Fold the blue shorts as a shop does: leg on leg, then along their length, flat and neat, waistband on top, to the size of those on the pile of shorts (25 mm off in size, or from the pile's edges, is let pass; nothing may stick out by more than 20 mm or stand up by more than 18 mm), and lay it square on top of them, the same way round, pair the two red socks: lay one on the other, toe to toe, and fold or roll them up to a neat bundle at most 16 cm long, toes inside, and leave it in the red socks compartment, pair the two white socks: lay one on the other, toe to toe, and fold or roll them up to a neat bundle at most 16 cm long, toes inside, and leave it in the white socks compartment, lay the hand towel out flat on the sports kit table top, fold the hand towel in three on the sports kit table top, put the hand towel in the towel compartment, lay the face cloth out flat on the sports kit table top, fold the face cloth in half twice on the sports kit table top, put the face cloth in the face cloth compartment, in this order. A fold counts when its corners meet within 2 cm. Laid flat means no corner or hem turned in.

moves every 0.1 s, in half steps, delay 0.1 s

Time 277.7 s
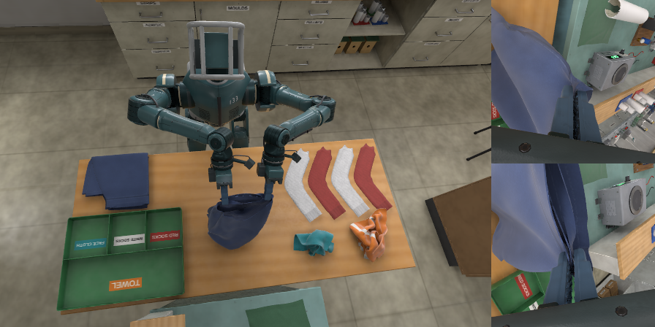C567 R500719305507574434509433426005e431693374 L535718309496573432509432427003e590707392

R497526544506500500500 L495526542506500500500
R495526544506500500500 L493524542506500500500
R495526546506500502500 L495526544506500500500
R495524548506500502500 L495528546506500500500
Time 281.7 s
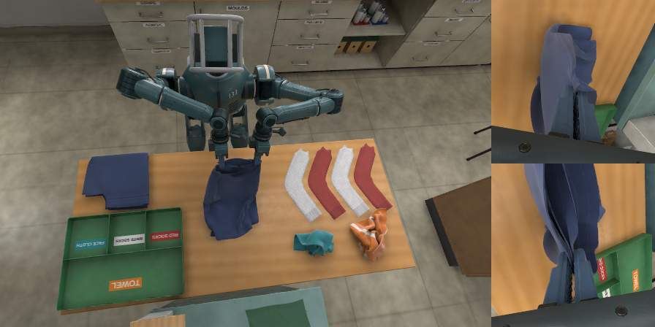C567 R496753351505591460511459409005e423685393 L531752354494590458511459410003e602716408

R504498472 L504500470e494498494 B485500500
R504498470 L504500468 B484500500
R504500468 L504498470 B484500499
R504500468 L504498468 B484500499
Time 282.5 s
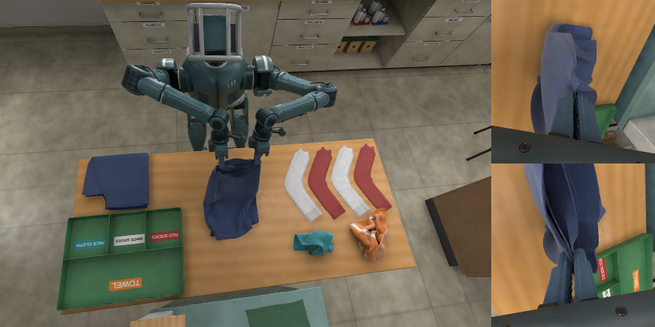C567 R496753351504591460511459409005e425689400 L531752354493590458511459410003e598717417

R502500466 L502500466 B483500500
R504500466 L504500466 B484500500
R504500468 L504500468 B484500500
R504498468 L504500468 B484500500
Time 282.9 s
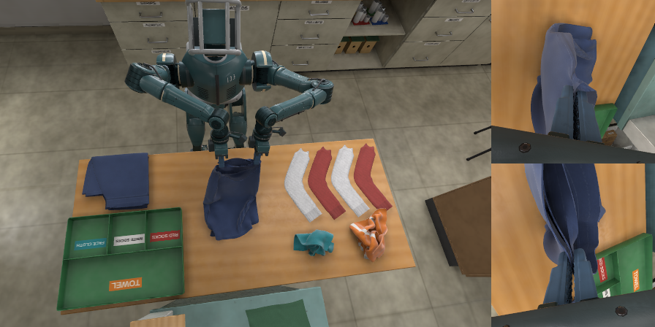C567 R496753351505591460511459409005e426692405 L531752354493590458511459410003e594718421

R502500470 L504500470 B484500500
R504498472 L504498472 B485500500
R504500474 L502498474 B486500500
R504500476 L504500474 B487500500
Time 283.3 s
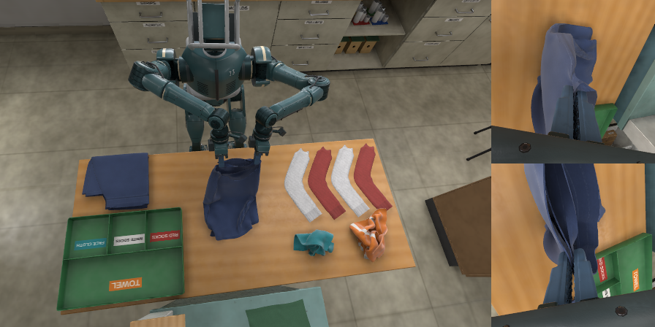C567 R496753351504591459511459409005e428694409 L531752355493590458511459410003e591719425

R502500478 L504500476 B488500500
R503498480 L501500480e490496493 B490500500
R503500480 L501500482e492494495 B491500500
R501500482 L503498484 B492500500
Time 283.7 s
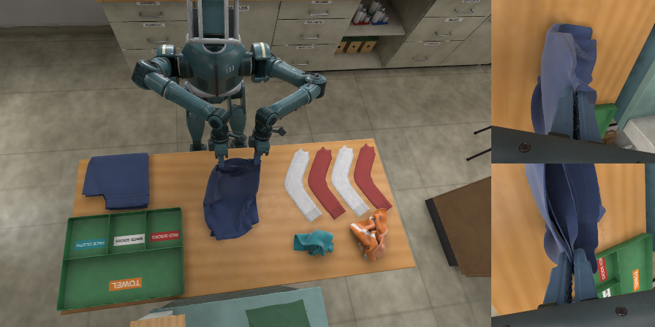C567 R496753351505591460511459409005e429696412 L531752355494590458511459410003e589719428

R501500486 L503500486 B492500500
R501500490 L501500488 B493500500
R501498492 L501500492 B495500500
R500498494 L500500494 B497500500
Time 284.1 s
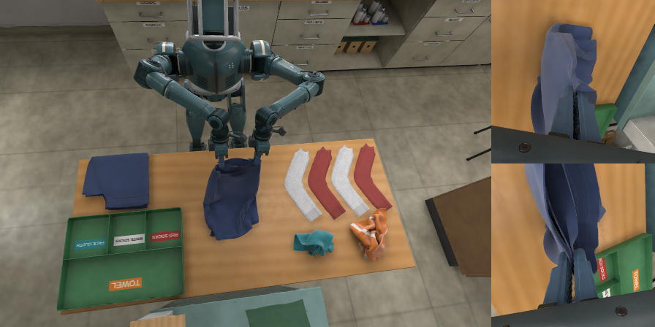C567 R496753351505591459511459409005e430698414 L531752355493590458511458410003e587718430

L500500496
hold
R500500500
hold
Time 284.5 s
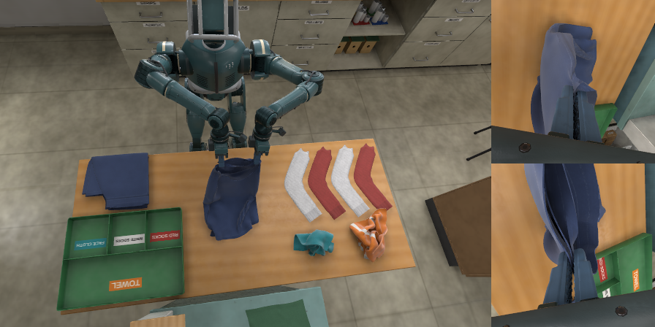C567 R496753351505591459511459409005e431698414 L531752355493590458511458410003e586718430

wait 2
R500490494498498500500 L500488494498500500500
R501478488496494500500 L503476488496500500500
R503468482494492500500 L501468482494500500500
R503462480494490498500 L501464482492500499500
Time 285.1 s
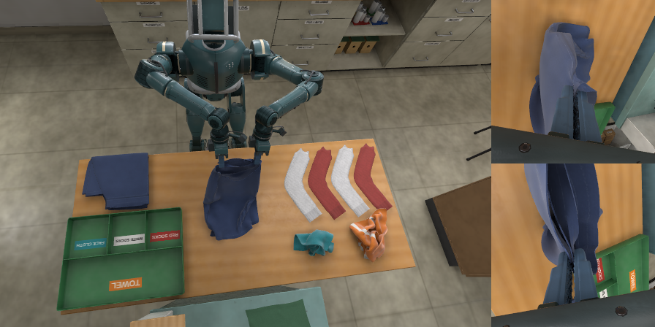C567 R496751350505591458512458410005e431698414 L531749353494590456511457410003e586718430

R506462478492490497500 L503462482492500499500
R506462478492490497500 L507460484492500499500
R507460482492490499500 L511460485492500499500
R505460486492490499500 L511460485492500499500
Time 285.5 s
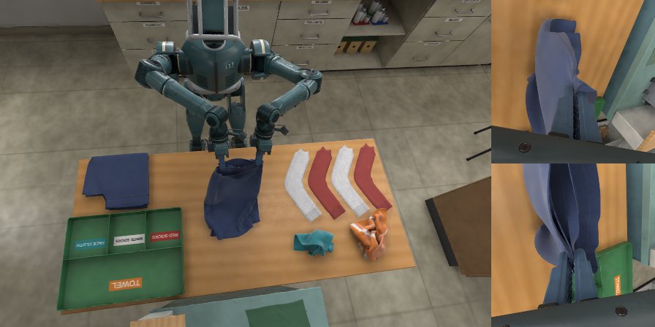C567 R497743345510588454518453414005e431698414 L532742350494587452510452413003e584716430

R507460490490490499500 L509462487492500499500
R509458491490488497500 L509462489490500499500
R511458493492488497500 L511462491490500499500
R510460495494488498500 L515460493492498499500
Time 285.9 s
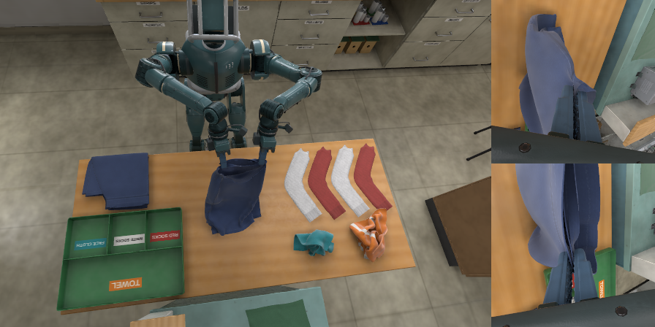C567 R498735343514585450524448418005e431697415 L534734347494584446510447416003e583713431

R516458495492488497500 L518460495494498498500
R521458493492488497500 L520460495492500497500
R522458496492488497500 L522460496492500499500
R524460496492488497500 L524462498492500499500
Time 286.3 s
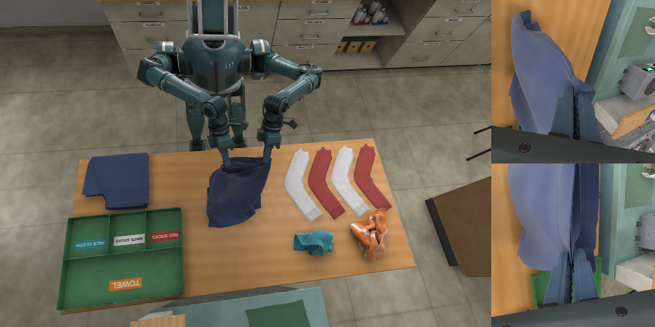C567 R501726341520582447530443423005e433697415 L537725345495581442510442419003e583711432

R524462498492488497500 L524464500492500499500
R524466500494488498500 L524466502494500500500
R528470504494490498500 L526470504494500500500
R530474508496492498500 L528472508
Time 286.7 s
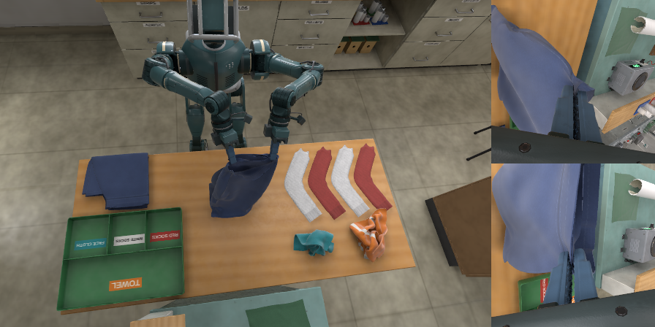C567 R507718341526580445535439429005e437697416 L542718345495578438510438422003e584710434

R531472514496492498500 L531474514496500500500
R529472518496492498500 L531472518496500500500
R529476520496492498500 L529476520
R527484520496494498500 L527482520498500498500
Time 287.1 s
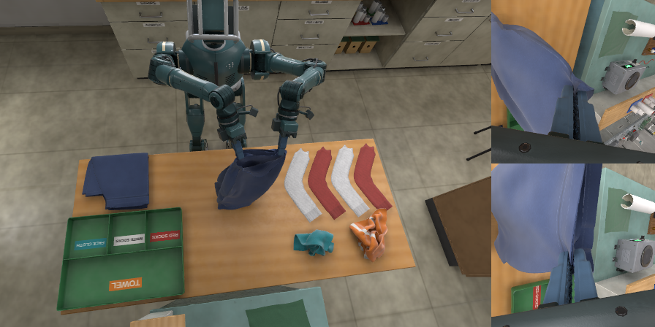C567 R513713343531578445539437432005e442696417 L549712348495576436510436424003e587709437

R521488515498496500500 L523488518
R513490513498496500500 L517490515498498500500
R507494509 L509496509
hold
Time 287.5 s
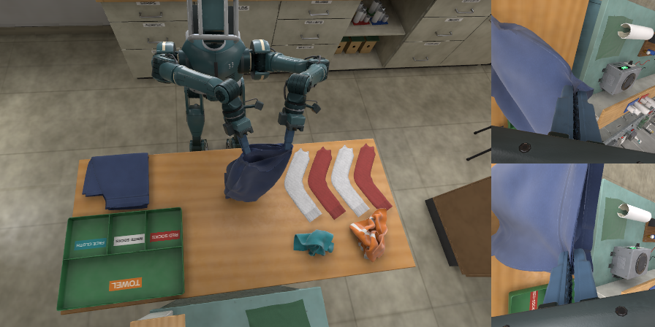C567 R518710347533577445541436435005e444696419 L554709351496576435509435424003e590709440

hold
hold
hold
hold
